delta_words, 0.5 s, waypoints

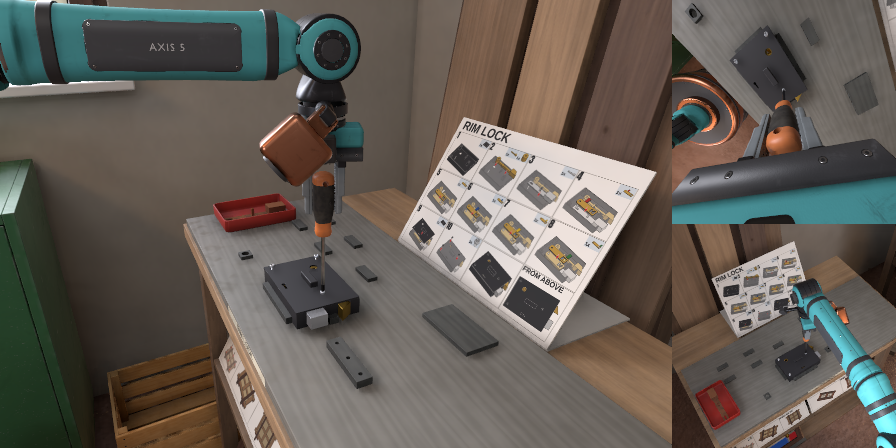R -19 272 680, -1 100 0, 100 1 6, 33. Camera 478, 0 41 91, 100 0 0

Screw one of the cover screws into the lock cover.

R right 2 up 7 away 1 ccw 3 close 10
